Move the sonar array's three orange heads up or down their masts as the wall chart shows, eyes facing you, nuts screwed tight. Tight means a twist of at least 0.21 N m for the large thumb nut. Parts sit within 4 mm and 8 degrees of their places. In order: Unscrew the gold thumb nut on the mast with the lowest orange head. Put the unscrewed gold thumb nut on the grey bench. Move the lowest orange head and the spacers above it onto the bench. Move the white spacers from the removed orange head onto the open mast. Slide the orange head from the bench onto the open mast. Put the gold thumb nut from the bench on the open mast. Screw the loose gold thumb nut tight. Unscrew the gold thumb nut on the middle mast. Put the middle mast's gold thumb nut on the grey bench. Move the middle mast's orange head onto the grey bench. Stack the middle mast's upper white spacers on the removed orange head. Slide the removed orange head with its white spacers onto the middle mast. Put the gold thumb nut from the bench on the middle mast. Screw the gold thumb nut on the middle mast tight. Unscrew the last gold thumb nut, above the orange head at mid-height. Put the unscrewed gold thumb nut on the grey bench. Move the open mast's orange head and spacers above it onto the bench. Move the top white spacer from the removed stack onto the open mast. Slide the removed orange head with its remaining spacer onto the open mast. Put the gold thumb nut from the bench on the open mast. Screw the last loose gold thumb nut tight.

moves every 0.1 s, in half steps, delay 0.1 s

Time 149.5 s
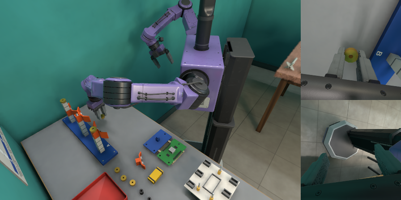C540 R519645510548587490580452465094e553575569 L424678426501600500435500424027e470586364

L500562500500508502500e488536508
L500538498e493522507
L500520500e497510504
hold
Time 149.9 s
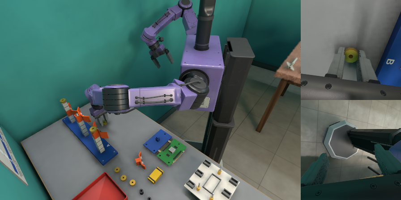C540 R519645510548587490580452465094e553575569 L424689426500600500430500429027e468594366

hold
hold
L500502500500500500519
hold
hold
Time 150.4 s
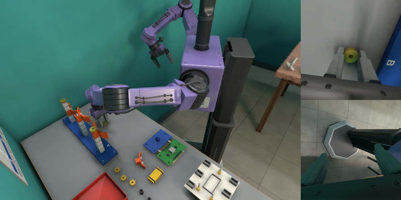C540 R519645510548587490580452465094e553575569 L424689426500600500430500429044e467594366

hold
L500486500
L500464500
L498442498493512505500
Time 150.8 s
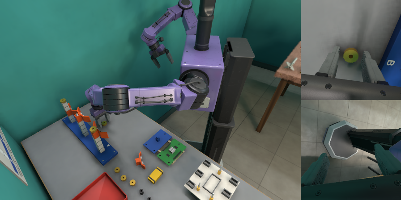C540 R519645510548587490580452465094e553575569 L424688426500600500430500429046e467594366

L495432495483536513500
L492432490468560520500e510456514
L490434488457578524500e508454524
L488434488446586524500e508454534
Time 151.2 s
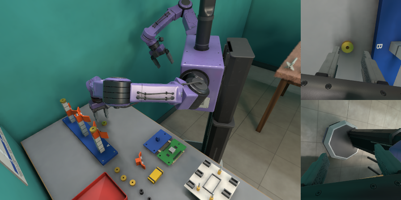C540 R519645510548587490580452465094e553575569 L423677424490599490416486448046e469587366

L486432487439588521500e509452540
L485432485432584516500e507458546
L483432482427580510500e507462546
L478426477428572505500e511464541
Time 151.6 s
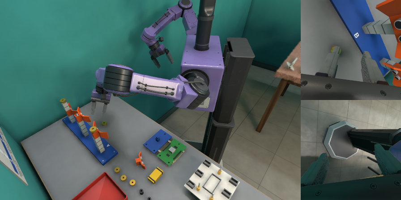C540 R519645510548587490580452465094e553575569 L420665422467588466406466505046e471579372

L471414472431562501500e516464525
L460402462433554497500e518464512
L454394453432550495500e518468501
L451406448436542494500e513476494
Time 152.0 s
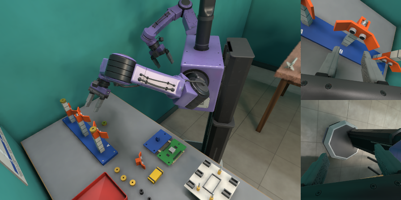C540 R519645510548587490580452465094e553575569 L415650417450570449417479552046e473573377

L451434450448532496500e506492489
L449478447466518498500
L445516445
L446542443494502499500
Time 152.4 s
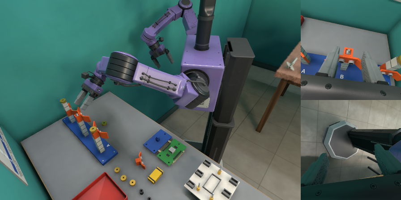C540 R519645510548587490580452465094e553575569 L406640408441555441428499570046e474571375

L447552447
L457548457e486538479
L473540472e488532486
L488530486
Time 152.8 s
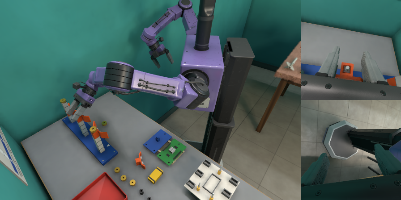C540 R519645510548587490580452465094e553575569 L397648399442555440429501570046e472577372

hold
hold
hold
L500502500
L500504500500500500460
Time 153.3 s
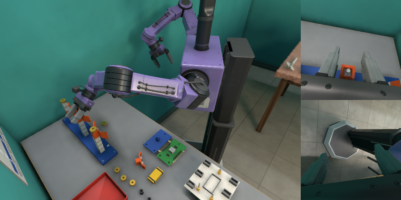C540 R519645510548587490580452465094e553575569 L396651398441555440429500570046e471580371

L500504500500500500460
L502502500500500500460
L497502504500500500490
L499496504500500500490
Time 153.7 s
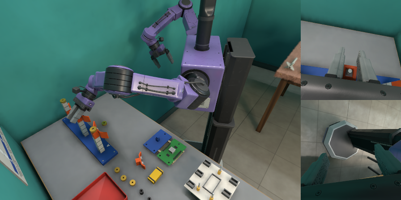C540 R519645509548587490580452465094e553575569 L397651397441555440429500570027e471580371

L499474504500500500490
L499446504
L499420504e519468485
L498414510e518468489
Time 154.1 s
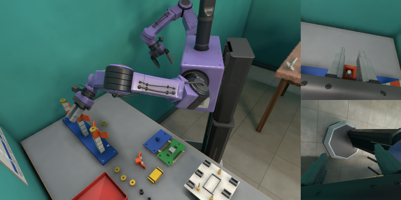C540 R519645509548587490580452465094e553575569 L397648397441555440429501570027e472578370

L498434530e508478510
L498460555e499486538
L498484587e488498573
L496494615e483508599
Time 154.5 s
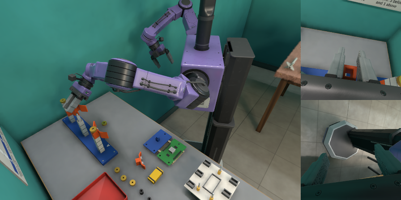C540 R519645510548587490580452465094e553575569 L396636402441555440429500570027e473574371

L497500634e485518613
L497504636e490526616
L498518618e493536602
L499536591
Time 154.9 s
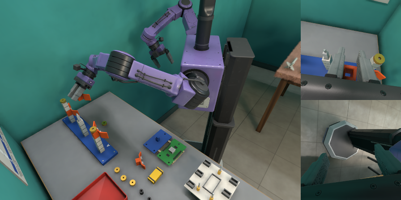C540 R519645510548587490580452465094e553575569 L396635423442554440428501570027e471576390

L499570557
L498600530
L498624510e485568526
L498634502e484578521
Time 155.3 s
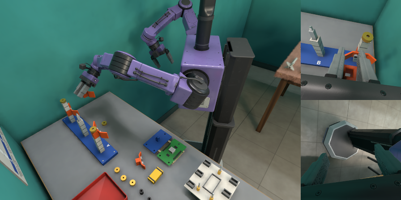C540 R519645510548587490580452465094e553575569 L396645436442554440428501570027e470584403

L500638498e486582518
L500636498e494582523
L500618498e498574520
L500596498
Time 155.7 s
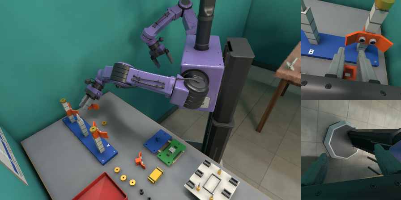C540 R519645510548587490580452465094e553575569 L395669436442554440428501570027e467598407

L500566498
L500542498
L500520498
hold
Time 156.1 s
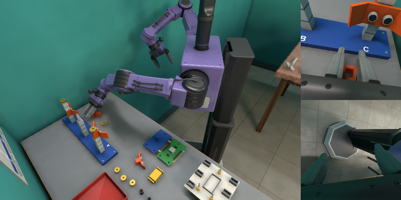C540 R519645510548587490580452465094e553575569 L395683436441554440429500570027e468608411

L500502500
hold
hold
L500502500500500500519
hold
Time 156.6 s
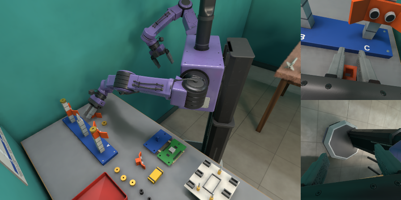C540 R519645510548587490580452465094e553575569 L395683436441555440429500570027e468608411

hold
hold
L502496500
L507482505
L517464516
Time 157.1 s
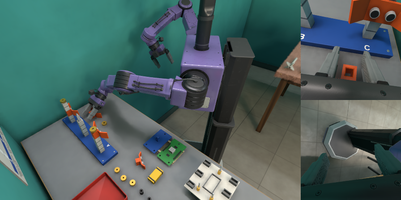C540 R519645510548587490580452465094e553575569 L395684436441555440429500570046e468608411

L536446537
L555436553e509454516
L565438553e511454518
L569448535e509452506
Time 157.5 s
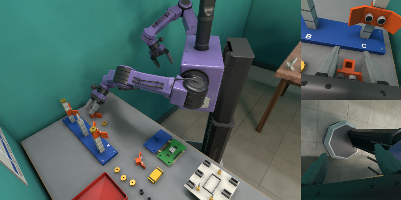C540 R519645510548587490580452465094e553575569 L401676441441555441429500570046e469602412

L572464495e505442485
L573476457e499436461
L560486422e495438440
L536490405e493448429
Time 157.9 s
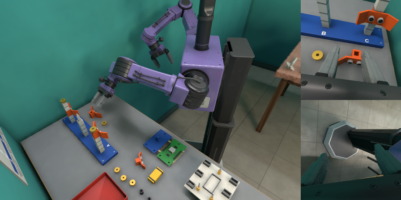C540 R519645510548587490580452465094e553575569 L413669443441555441429500571046e470592410

L499492390e491462417
L470494382e491476407
L450496378e492488403
L447504384e493500409
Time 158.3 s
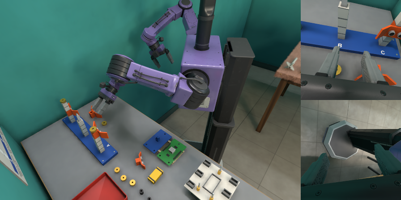C540 R519645510548587490580452465094e553575569 L415667426441555441429500571046e468584396

L447518402e493514429
L451532426e493524454
L464538454e492530478
L478534477e493524493
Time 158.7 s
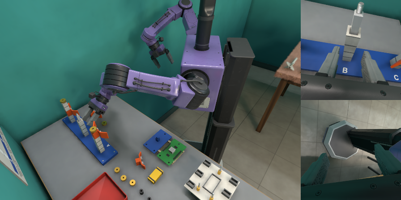C540 R519645509548587490580452465094e553575569 L406669408441555440429500570046e467586383

L491522492e496514499
Le498508500
hold
hold
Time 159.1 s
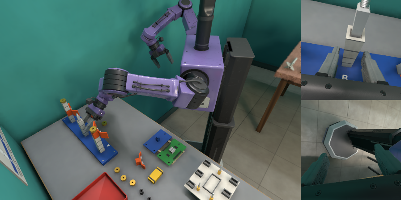C540 R519645510548587490580452465094e553575569 L403674405441555440429500570046e466589382

hold
L500502500
L502504500500500500460
L502504500500500500460
L502502500500500500468
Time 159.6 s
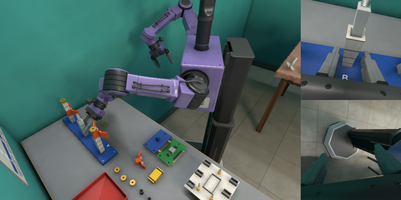C540 R519645510548587490580452465094e553575569 L403674405441555440429500570032e466589382

hold
L498498502
L498476502
L498448502
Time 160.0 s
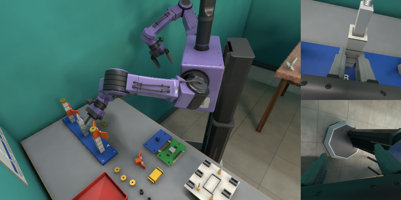C540 R519645510548587490580452465094e553575569 L404674404441554440428500570023e466589382

L498408502e519448475
L500382502e526436468
L500366502e531434467
L499366504e534436472
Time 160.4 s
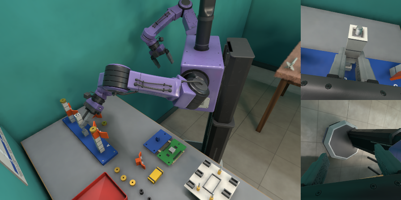C540 R519645510548587490580452465094e553575569 L404662404442555440429500570023e469582378

L499382506e530448479
L497406514e522460492
L497440538e510476520
L498468563e498492551
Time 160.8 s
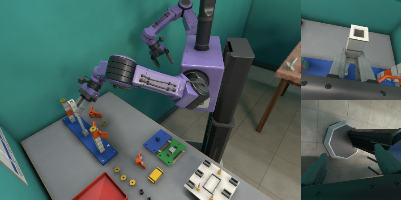C540 R519645510548587490580452465094e553575569 L403641405441555440429500570023e474572374

L498488595e491506582
L496496617e489516602
L495500631e490524614
L498504630e495534613
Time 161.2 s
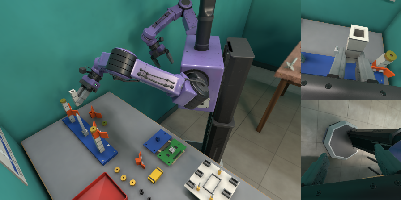C540 R519645510548587490580452465094e553575569 L403637419442555440428500570023e473572386

L497518611e498540597
L498540585e497548579
L498572551e491554555
L499602526e487564536
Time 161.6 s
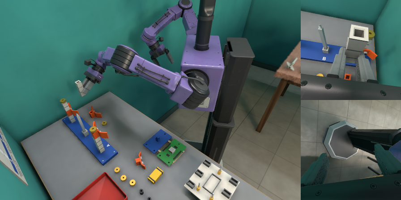C540 R519645510548587490580452465094e553575569 L402640440442555440428501570023e472579404

L498622508e485570526
L500628502e488572522
L500612498e492562519
L500588498e495552515
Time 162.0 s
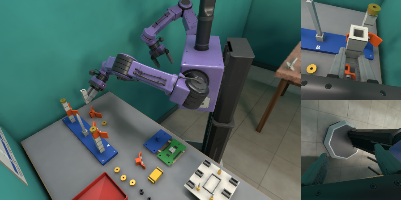C540 R519645510548587490580452465094e553575569 L402659443442555440428500570023e470591411

L500552498e497532507
hold
hold
hold
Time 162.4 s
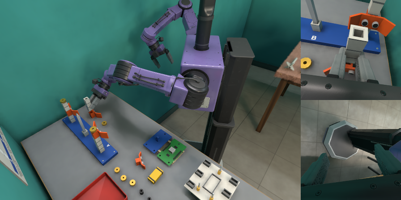C540 R519645510548587490580452465094e553575569 L402671443441555440429500570023e469598413

hold
L500514500
L500528500
L500534498
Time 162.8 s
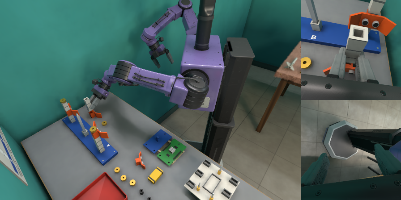C540 R519645510548587490580452465094e553575569 L402672443441555440429500570023e469598413

L500526500
L500516500
L500506500
hold
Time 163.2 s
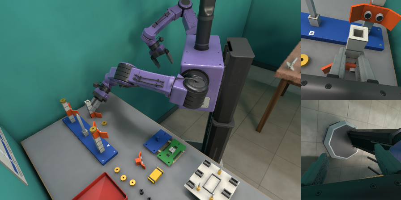C540 R519645510548587490580452465094e553575569 L402676443441554440429500570023e469601414

hold
L500502498500500500523
hold
hold
hold
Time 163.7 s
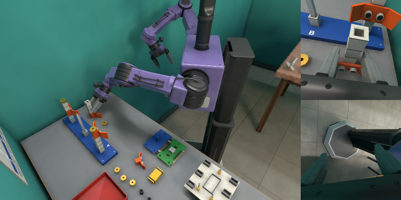C540 R519645510548587490580452465094e553575569 L402677443441554440429500570046e469601414

L498500500
L488506490
L478514477
L470522468
L470526468
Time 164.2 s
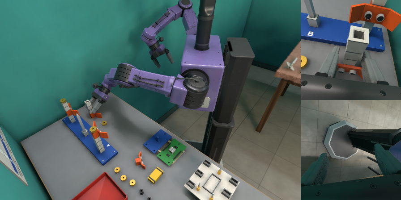C540 R519645510548587490580452465094e553575569 L400677441441554440429500570046e469602413

L476524475e492526486
L487522485e496522491
L495516495
hold
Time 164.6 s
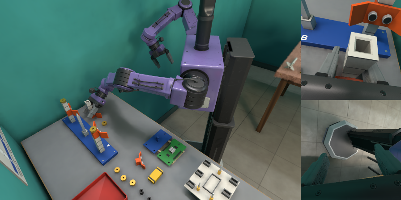C540 R519645510548587490580452465094e553575569 L396682436441554440429500570046e468606411

hold
hold
L500502500
L500504500500500500460
L500504500500500500460
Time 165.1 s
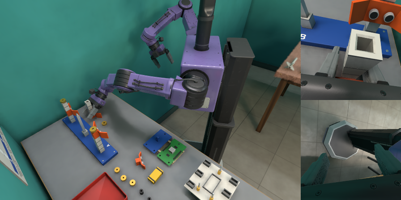C540 R519645510548587490580452465094e553575569 L396683436441554440429500570046e468607411

L500502500500500500465
hold
L500496498
L500476498
L500446498
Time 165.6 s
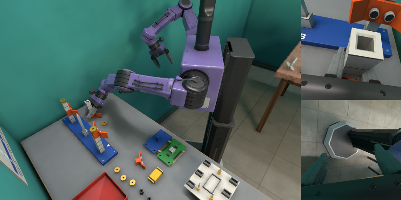C540 R519645510548587490580452465094e553575569 L396683436441554440429500570028e468607411

L500410500
L502384500e501424474
L502370500e504422470
L500366500e508424471
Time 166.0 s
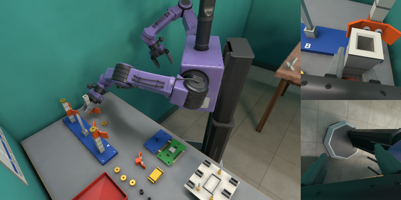C540 R519645510548587490580452465094e553575569 L396671436441554441429500570028e468597409

L498366498e513426476
L499370496e517430477
L501386484e516438470
L503410464e514444458
